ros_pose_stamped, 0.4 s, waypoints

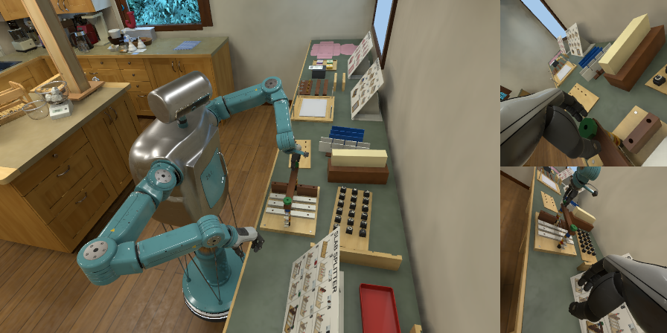R 358 -309 1074, 0 0 -100, 71 70 0, 33, tips 15 23 124, 22 70 125, 4 71 125. L 445 204 1042, -2 -1 -100, -12 -99 1, 49, tips 15 -14 124, 21 -79 125, 4 -79 125. Base. Camera 582 -832 1893, -25 73 -63, 96 25 -9
right_pose: {position: {x: 0.3582, y: -0.3094, z: 1.0745}, orientation: {x: 0.385, y: 0.923, z: 0.002, w: 0.001}}
right_gripper: {position: 0.0328}
right_thumb: {thumb_x: 0.0149, thumb_y: 0.0228, thumb_z: 0.1243}
right_index: {index_x: 0.0215, index_y: 0.0704, index_z: 0.1251}
right_middle: {middle_x: 0.0041, middle_y: 0.0708, middle_z: 0.1251}
left_pose: {position: {x: 0.4453, y: 0.2044, z: 1.0419}, orientation: {x: 0.998, y: -0.058, z: -0.008, w: 0.003}}
left_gripper: {position: 0.0494}
left_thumb: {thumb_x: 0.0148, thumb_y: -0.0145, thumb_z: 0.1244}
left_index: {index_x: 0.0207, index_y: -0.0791, index_z: 0.1255}
left_middle: {middle_x: 0.0044, middle_y: -0.0787, middle_z: 0.1249}
base: {forward: 0.0000, left: 0.0000, turn_left: 0.000}

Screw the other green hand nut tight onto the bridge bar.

right_pose: {position: {x: 0.3580, y: -0.3094, z: 1.0742}, orientation: {x: 0.385, y: 0.923, z: 0.002, w: 0.001}}
right_gripper: {position: 0.0325}
right_thumb: {thumb_x: 0.0147, thumb_y: 0.0230, thumb_z: 0.1239}
right_index: {index_x: 0.0216, index_y: 0.0696, index_z: 0.1256}
right_middle: {middle_x: 0.0039, middle_y: 0.0707, middle_z: 0.1247}
left_pose: {position: {x: 0.4463, y: 0.2035, z: 1.0430}, orientation: {x: 0.999, y: -0.043, z: -0.007, w: 0.004}}
left_gripper: {position: 0.0353}
left_thumb: {thumb_x: 0.0149, thumb_y: -0.0212, thumb_z: 0.1245}
left_index: {index_x: 0.0207, index_y: -0.0704, index_z: 0.1255}
left_middle: {middle_x: 0.0044, middle_y: -0.0718, middle_z: 0.1259}
